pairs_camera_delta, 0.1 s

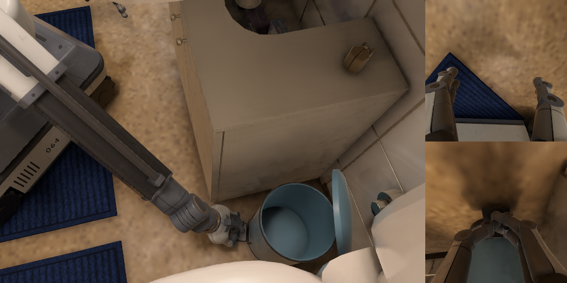R 68 244 920, 49 37 79, 7 -92 39, 0, tips 0 0 142, 12 0 144, -12 1 145. L -357 -460 1133, -1 39 92, 85 48 -19, 126, tips 0 75 145, 12 -74 147, -12 -74 147. Camera 976, 1 -39 -92

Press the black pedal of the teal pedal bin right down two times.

R: position x=-1 y=+3 z=+7 rotation rx=+0.0 ry=-0.1 rz=+0.0 thumb thumb_x=+0 thumb_y=+21 thumb_z=-15 index index_x=+0 index_y=-17 index_z=-9 middle middle_x=+0 middle_y=-18 middle_z=-10 | L: position x=+0 y=+0 z=+0
